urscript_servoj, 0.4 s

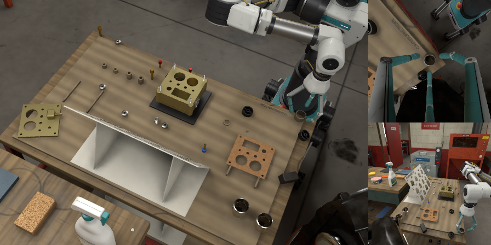R joints 125 22 -88 130 109 -86 -8, 440 48 54, 0 0 -100, -43 90 0, 61, tips 0 -37 199, 32 19 199, -32 18 199. Torso joints 155. Base. Camera 1451 65 1250, -51 -24 -83, -51 86 7
servoj([2.1773, 0.3894, -1.5280, 2.2714, 1.9082, -1.5061, -0.1348])
rq_move(166)
set_thumb([0.000, -0.037, 0.199])
set_index([0.032, 0.019, 0.199])
set_middle([-0.032, 0.018, 0.199])
set_torso([0.155])
set_base([0.000, 0.000, 0.0000])

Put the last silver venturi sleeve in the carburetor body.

servoj([2.1526, 0.3849, -1.5529, 2.2799, 1.8679, -1.4916, -0.1264])
rq_move(177)
set_thumb([0.000, -0.032, 0.199])
set_index([0.028, 0.017, 0.199])
set_middle([-0.028, 0.016, 0.199])
set_base([0.000, 0.000, 0.0001])
